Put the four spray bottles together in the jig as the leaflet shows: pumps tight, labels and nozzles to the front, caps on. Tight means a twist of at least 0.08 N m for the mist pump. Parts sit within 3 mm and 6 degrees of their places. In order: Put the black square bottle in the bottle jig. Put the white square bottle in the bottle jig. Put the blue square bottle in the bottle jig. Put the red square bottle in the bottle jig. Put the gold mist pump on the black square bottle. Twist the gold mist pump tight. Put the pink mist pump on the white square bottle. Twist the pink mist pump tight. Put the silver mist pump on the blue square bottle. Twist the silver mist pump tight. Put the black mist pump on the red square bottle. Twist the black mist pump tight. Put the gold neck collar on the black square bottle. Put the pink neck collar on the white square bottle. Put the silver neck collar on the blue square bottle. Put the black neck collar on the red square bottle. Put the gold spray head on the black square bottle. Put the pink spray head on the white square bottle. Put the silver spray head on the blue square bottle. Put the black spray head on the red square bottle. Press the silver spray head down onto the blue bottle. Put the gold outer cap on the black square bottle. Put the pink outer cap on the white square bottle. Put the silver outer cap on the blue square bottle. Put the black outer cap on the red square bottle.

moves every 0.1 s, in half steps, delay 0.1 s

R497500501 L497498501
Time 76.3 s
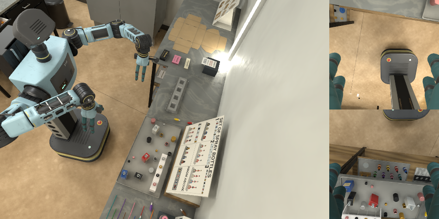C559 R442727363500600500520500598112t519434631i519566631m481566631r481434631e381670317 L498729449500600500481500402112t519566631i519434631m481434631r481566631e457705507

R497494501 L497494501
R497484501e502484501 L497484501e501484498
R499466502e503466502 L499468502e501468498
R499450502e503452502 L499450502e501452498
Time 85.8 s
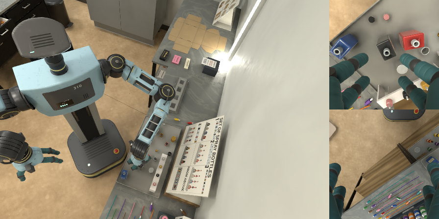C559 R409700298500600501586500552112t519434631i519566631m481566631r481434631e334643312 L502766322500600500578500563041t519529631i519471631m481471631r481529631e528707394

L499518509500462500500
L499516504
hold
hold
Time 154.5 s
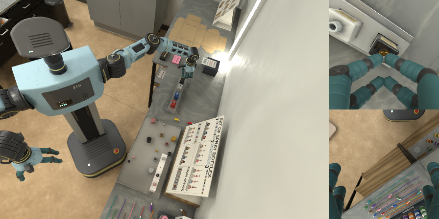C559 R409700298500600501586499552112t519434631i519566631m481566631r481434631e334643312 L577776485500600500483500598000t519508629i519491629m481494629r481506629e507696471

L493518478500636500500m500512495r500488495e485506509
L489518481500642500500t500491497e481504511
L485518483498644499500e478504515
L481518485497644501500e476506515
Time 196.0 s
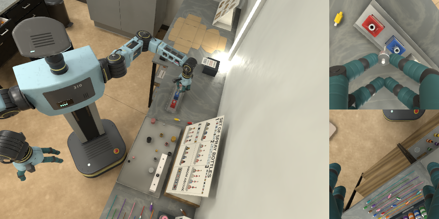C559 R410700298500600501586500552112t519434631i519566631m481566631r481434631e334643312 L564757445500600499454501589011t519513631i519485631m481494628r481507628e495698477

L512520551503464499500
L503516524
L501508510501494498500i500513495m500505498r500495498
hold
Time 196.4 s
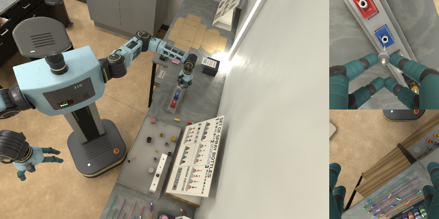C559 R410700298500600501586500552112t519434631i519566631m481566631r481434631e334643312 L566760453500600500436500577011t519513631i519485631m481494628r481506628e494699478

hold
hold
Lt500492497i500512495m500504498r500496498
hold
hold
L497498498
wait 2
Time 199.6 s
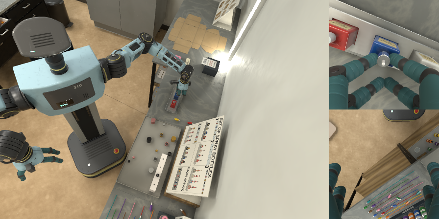C559 R410700298500600501586500552112t519434631i519566631m481566631r481434631e334643312 L565778448500600500507500600011t519513631i519485630m481494628r481507628e497701476

L489500481500644500500e504486501
L485500483500644500500e501486503
L481500485500644500500e497484505
L478500490500644500500e494486506
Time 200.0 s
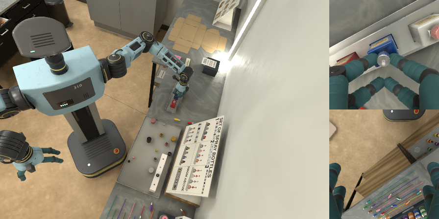C559 R410700298500600501586500552112t519434631i519566631m481566631r481434631e334643312 L563779445500600500579500561011t519513631i519485630m481494628r481507628e498698476

L476500493500644500500e487488508
L475500498500644500500e487488508
L474500502499644502500e487488508
L476500508499644502500e487486508
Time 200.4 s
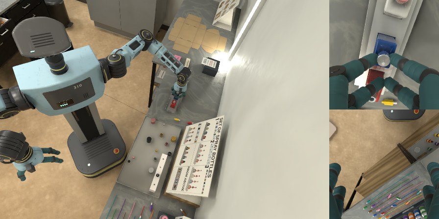C559 R410700298500600501586500552112t519434631i519566631m481566631r481434631e334643312 L560779444500600501598500482011t519513631i519485630m481494628r481507628e497696477

L480500513500644500500e487484508
L482500517500644500500e487484508
L485500519500644500500e488488507
L491500521500644500500e492490504
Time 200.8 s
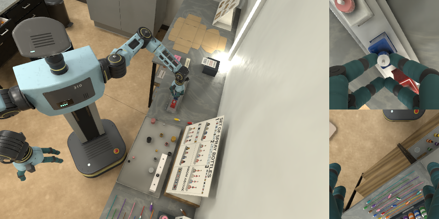C559 R410700298500600501586500552112t519434631i519566631m481566631r481434631e334643312 L556779446500600500552500415011t519513631i519485630m481494628r481507628e494694479

L495500523500644500500e492488504
L499500523500644500500e496488502
L503500521500644500500e503490499
L508500520500644500500e503492499
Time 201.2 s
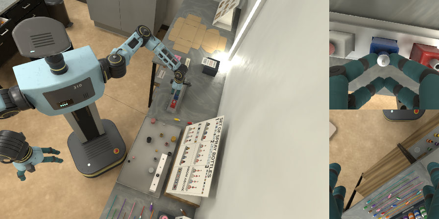C559 R410700298500600500586500552112t519434631i519566631m481566631r481434631e334643312 L556779450500600500472500404011t519513631i519485630m481494628r481507628e493692479

L512500518500646500500e507496497
L515500514502646501500e513496494
L518500509502642501500e517496492
L517500507500626500500e517500492
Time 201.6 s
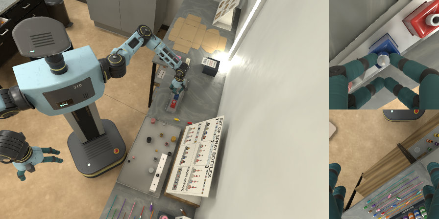C559 R410700298500600500586500552112t519434631i519566631m481566631r481434631e334643312 L558779453500600500410500457011t519513631i519485630m481494628r481507628e494691479

L515500503500604500500e514504493
L509500501500566500500
L503500499500534500500
hold
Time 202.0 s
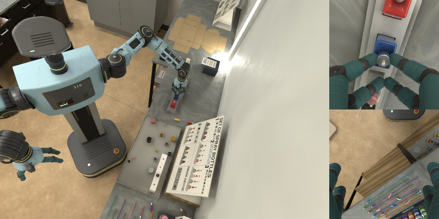C559 R410700298500600500586500552112t519434631i519566631m481566631r481434631e334643312 L561779453500600500401500511011t519513631i519485630m481494628r481507628e496691478

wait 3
L497498501t500496499i501507498m500502499r500498499
Lt501500500i500499500m500499500r500499500
Lt500502500i500498500m500498500r500502500
L498496499501496498500t500504500i500496500m500496500r500504500
L494488498501472498500t499507500i500494500m500491501r500508501
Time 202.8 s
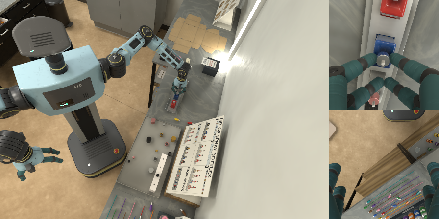C559 R410700298500600501586500552112t519434631i519566631m481566631r481434631e334642312 L561779453500600500401500514015t519514631i519483631m481492628r481508628e496691478

L488480500500440500500m500490502r500510502
L482476498500404500500i500498500m500491502r500509502e482492510
L479478496500378500500m500494502r500506502e479496510
L479484491500362500500m500496501r500504501e483500508
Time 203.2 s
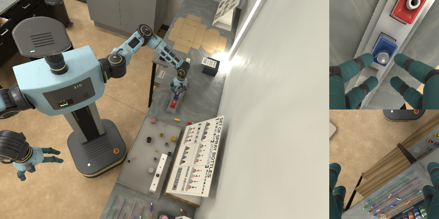C559 R410700298500600501586500552112t519434631i519566631m481566631r481434631e334643312 L559776453500600500403500476026t518521631i519478631m481483630r481518630e495689479

L480492487500356500500e487502506
L485496483500354500500e491508503
L487498480500352500500e497510501
L493498478500352500500e500506500
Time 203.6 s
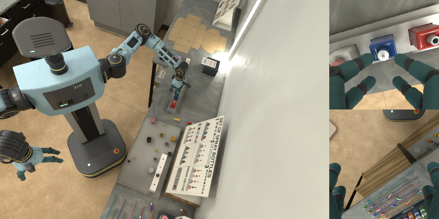C559 R410700298500600500586500552112t519434631i519566631m481566631r481434631e334643312 L556774450500600500452500412026t518521631i519479631m481480631r481520631e492690480

L495500478500352500500m500499500e504510498
L501498477500352500500e511510495
L507498478498352499500e508512496
L510500481500352500500e514512493
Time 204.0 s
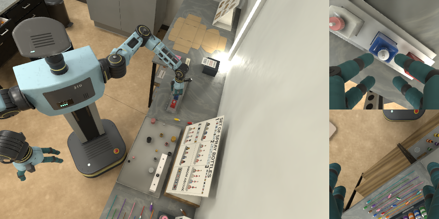C559 R410700298500600501586500552112t519434631i519566631m481566631r481434631e334643312 L556774447500600500535500406026t518521631i519479631m481479631r481521631e493691479

L514500485500352500500e512514493
L518498488500352500500e515514491
L520498492501354498500e515514491
L521498497501354498500e515512491
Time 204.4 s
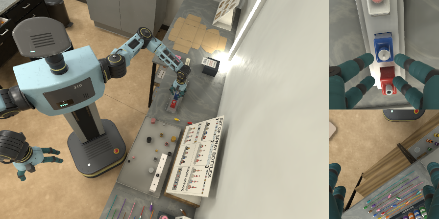C559 R410700298500600501586500552112t519434631i519566631m481566631r481434631e334643312 L559775444500600500594500466026t518521631i519479631m481479631r481521631e495694478

L521498502500356500500e513514492
L517498507500372500500e509510494
L513498506500394500500e505508496
L508498506501432498500
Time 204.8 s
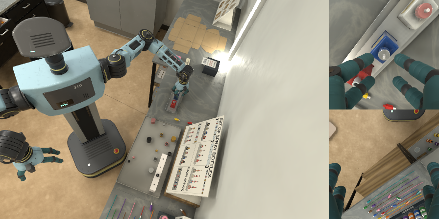C559 R410700298500600501586500552112t519434631i519566631m481566631r481434631e334643312 L563775444500600500590500544026t518521631i519479631m481479631r481521631e497696477

L502498504
L499498502500488500500
hold
hold
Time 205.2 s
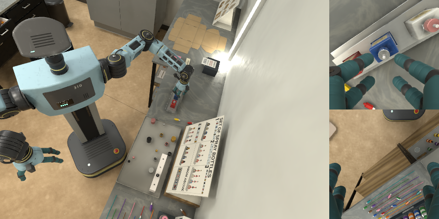C559 R410700298500600501586500552112t519434631i519566631m481566631r481434631e334643312 L563775445500600500578500562026t518521631i519479631m481479631r481521631e498696477

hold
L497502501t500495500i500505500m500504500r500496500
L497504501
L497504501t500495500m500504500
Lt500495500i500505500m500504500r500496500
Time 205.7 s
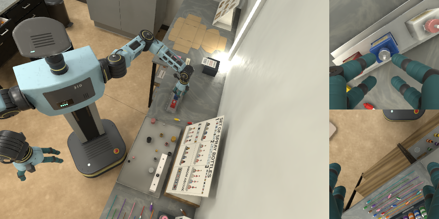C559 R410700298500600501586500552112t519434631i519566631m481566631r481434631e334643312 L563775445500600500578500562018t518517631i519482631m481482631r481518631e498696476

Lt500495500m500504500r500496500
Lt500495500i500505500m500504500
L497504501i500505500m500504500r500496500
L497510501501504498500m500504500r500496500
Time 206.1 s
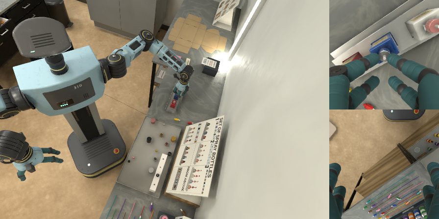C559 R410700298500600501586500552112t519434631i519566631m481566631r481434631e334643312 L563775445500600500578500562007t518511631i519487631m481486631r481514631e498696476

L494510498500526500500t500499500i500501500m500501500r500499500
L489508495500554500500t500495498i500507497m500507498r500494498e496498502
L484508495500588500500t500493498i500509496m500508497r500492497e492498504
L479508496500614500500t500494498r500494497e488496507
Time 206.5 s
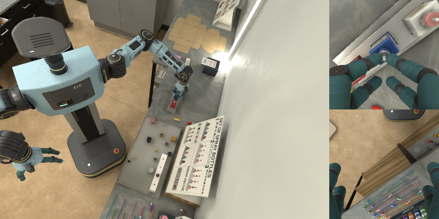C559 R409700298500600501586500552112t519434631i519566631m481566631r481434631e334643312 L563776444500600501588499547003t518510631i519490630m481491630r481509630e498696476

L477508499499630502500t500494498i500508497m500505498r500495498e491490506
L474508502499636502500t500494498i500509497m500505498r500495498e487486508
L476508508499638502500t500493497i500510496m500506497r500494497e485490509
L476508511499638502500r500493497e485488509
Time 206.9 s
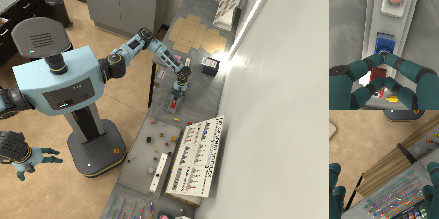C559 R409700298500600501586500552112t519434631i519566631m481566631r481434631e334643312 L559776444501600501597499476000t519508630i519492630m481494629r481507629e496694477

L480508516499640502500r500494497e486492507
L483508518499640502500r500495498e486490507
L487508520501638503500t500494498e492490504
L490508522501638503500m500505498e492488504
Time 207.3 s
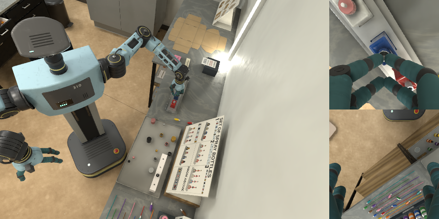C559 R409700298500600501586500552112t519434631i519566631m481566631r481434631e334643312 L556776446501600500550500413000t519508630i519492630m481494629r481506629e494692479

L496508524501638503500e496492502
L501508524501640503500e496492502
L505508522501640503500i500509497m500504498e503492499
L510508521501638503500i500508497r500496498e507496497
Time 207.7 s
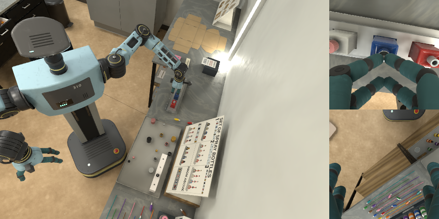C559 R409700298500600501586500552112t519434631i519566631m481566631r481434631e334643312 L556776450501600500472500404000t519508630i519491630m481494629r481506629e492690480

L514508519501638503500e513496494
L516508515502638501500t500495498e513498494
L518508512502640501500m500503498e517502492
L520508506502636501500i500507497r500497498e517500492
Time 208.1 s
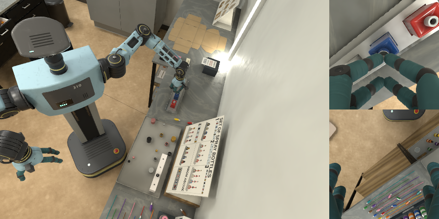C559 R409700298500600501586500552112t519434631i519566631m481566631r481434631e334643312 L558776453501600500412501452000t519507630i519491630m481494629r481506629e493690479

L519508503502622501500e521500490
L516508501502600501500e521500490
L510508499502566501500t500494498i500510496m500505498r500495498e514500493
Lt500493497i500511495m500507497r500493497
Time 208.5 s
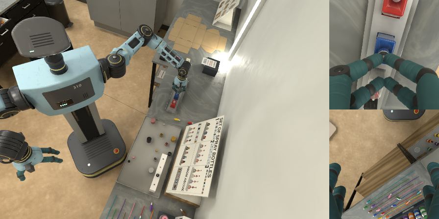C559 R409700298500600500586500552112t519434631i519566631m481566631r481434631e334643312 L561776453500600499401500517000t519507630i519491630m481494628r481507628e496690478

hold
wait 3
L500504500t500495498i500510496m500505498r500495498
L500500500t500501500i500503499m500499501r500501501
Lt500507501i500495501m500492502r500508502
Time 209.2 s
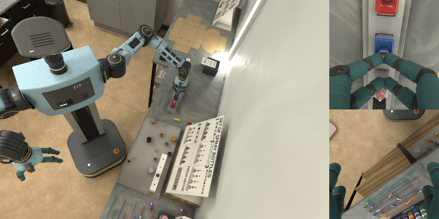C559 R409700298500600501586500552112t519434631i519566631m481566631r481434631e334643312 L561776453500600500403500526000t519507630i519491630m481494628r481506628e496690478

L498498499501496498500t500509501i500492501m500490502r500510502
L493496500501474498500t499510502i500491502r500508502
L487494501501444498500m500495501e489502505
L483492501500408500500t500502501i500498501e486498507
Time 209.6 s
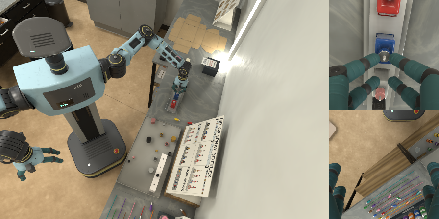C559 R410700298500600501586500552112t519434631i519566631m481566631r481434631e334643312 L561776453500600500402500522014t519515631i519485630m481485630r481514630e496689478

L478492497500382500500e483500508
L477494495500368500500t500499499r500501500e483500508
L478496490500362500500e487504506
L480498487498360499500t500499500e487502506
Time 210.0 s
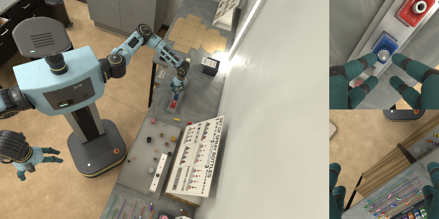C559 R410700298500600501586500552112t519434631i519566631m481566631r481434631e334643312 L559775453500600500407500463018t519517631i519483631m481484631r481516631e494689479

L483500482498358499500e493502503
L487500480498358499500e500504500
L492500480500358500500e504508498
L495498478500358500500e504510498
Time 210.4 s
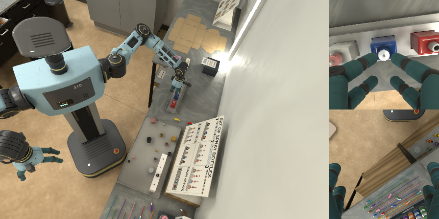C559 R410700298500600501586500552112t519434631i519566631m481566631r481434631e334643312 L556775450501600500464500407017t519517631i519483631m481483631r481517631e492689480

L501498477500360500500e511510495
L504500479500360500500e511510495
L510498481498358499500e514512493
L513498484498358499500e512514493
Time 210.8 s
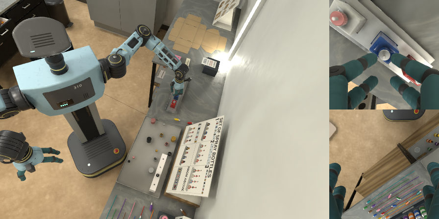C559 R410700298500600501586500552112t519434631i519566631m481566631r481434631e334643312 L556775447500600500544500410017t519516631i519483631m481483631r481517631e493691479

L518498488500358500500e515516491
L520498492500358500500e515514491
L520498494500358500500e515512491
L519500500500358500500e515510491
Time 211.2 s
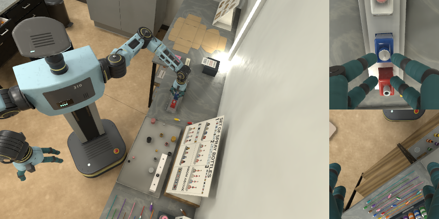C559 R410700298500600500586500552112t519434631i519566631m481566631r481434631e334643312 L559775444500600500596500472017t519516631i519483631m481483631r481517631e496694478

L519500503500360500500e509510494
L518498509501360498500e509512494
L517498514501362498500e505510496
L512498515500376500500e505510496
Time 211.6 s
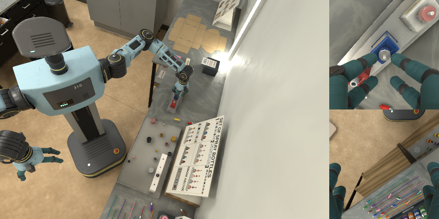C559 R410700298500600501586500552112t519434631i519566631m481566631r481434631e334643312 L563775445500600500586500551017t519516631i519483631m481483631r481517631e498695477

L507498514500398500500e501508498
L503498509500436500500
L501498506501468498500
L499498502
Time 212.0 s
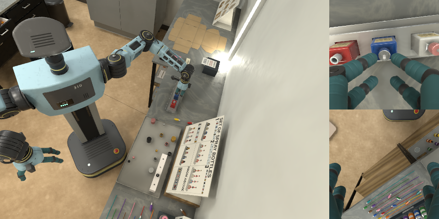C559 R410700298500600501586500552112t519434631i519566631m481566631r481434631e334643312 L565775447500600500540500592017t519516631i519483631m481483631r481517631e498697476

hold
hold
hold
L497502501t500494500i500506500m500505500r500495500
L497504501498500499500
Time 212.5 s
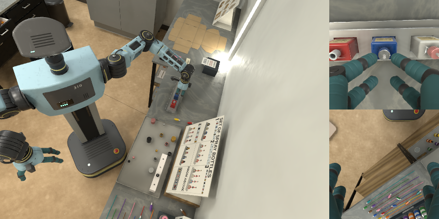C559 R410700298500600501586500552112t519434631i519566631m481566631r481434631e334643312 L565775447500600501536499593017t519516631i519483631m481483631r481517631e498697476

Lt500495500i500506500m500505500r500495500
Lt500498499i500503499m500502499r500498499
Lt500494498i500508497m500507498r500493498
L497500501t500499500i500501500m500502500r500498500
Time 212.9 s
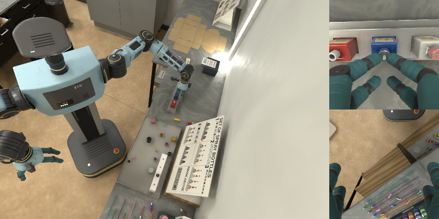C559 R410700298500600501586500552112t519434631i519566631m481566631r481434631e334643312 L565776447501600500536500593005t519511631i519489631m481488631r481512631e498697476

L497510501t500498499i500503499m500502499r500498499
L498520499500504500500t500496498i500507497m500505498r500495498
L496520495500526500500
L493520493500556500500t500495498i500508497m500505498r500495498e504500498
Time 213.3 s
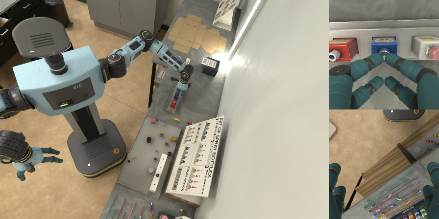C559 R409700298500600501586500552112t519434631i519566631m481566631r481434631e334643312 L565776447501600500536500593001t519509630i519492630m481492629r481508629e498697476

L491520489500590500500t500492497i500511495m500508496r500492496
L486518488499616502500t500491496i500513494m500510495r500490495e496498502
L482518488499632502500t500490497e495494504
L479518491499638502500e492498504
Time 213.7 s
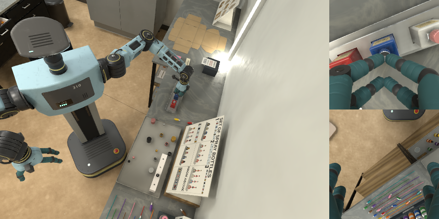C559 R409700298500600501586499552112t519434631i519566631m481566631r481434631e334643312 L563776445500600501572499570000t519509629i519493629m481494629r481506629e499696476

L477518495497640501500e488496507
L477518499497642501500e485492509
L476518503497642501500e485492509
L477518509499642502500e485492509
